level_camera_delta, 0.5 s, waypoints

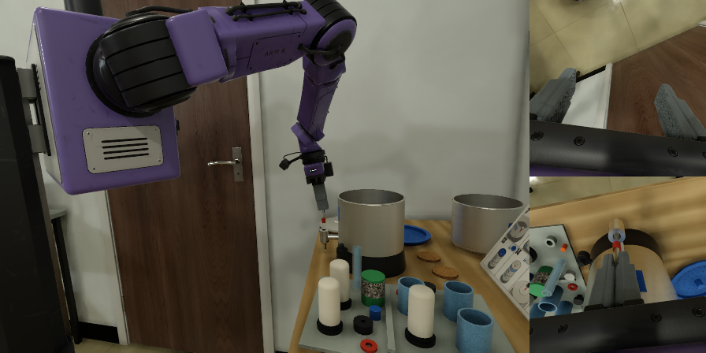R 150 235 822, 16 99 -5, 25 1 97, 5. L -344 86 1056, 0 100 0, -63 0 77, 94. Base. Camera 398, -1 17 98, 100 6 0

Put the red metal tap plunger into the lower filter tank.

R500504501501501499495 L501499499500500500500 B501500500
